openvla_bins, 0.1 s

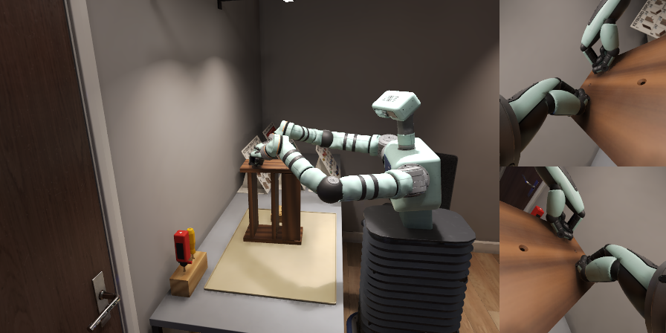R 35 -15 1619, -27 95 18, -91 -19 -38, 0, tips 29 60 81, 17 36 53, 4 34 54. L 18 13 1534, -21 83 51, 73 48 -49, 0, tips 29 -60 81, 17 -36 53, 5 -33 53. Base. Camera 821, -4 -95 -31

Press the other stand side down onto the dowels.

129 124 126 128 128 128 0 128 128 128 128 128 128 128 128 128 128 123 126 128 128 128 0 128 129 129 128 128 128 128 128 128 128 128 128
